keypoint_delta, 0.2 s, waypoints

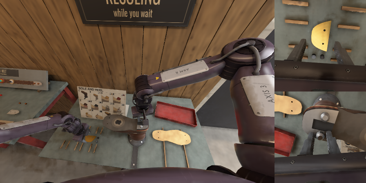R 28 528 257, 1 100 0, -98 1 -21, 27. L -381 745 219, 0 100 0, 10 0 100, 62. Base. Camera 801, 0 74 68, 100 0 0

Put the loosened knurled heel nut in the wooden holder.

R500499500494501480504501521 L500500500 B500500500
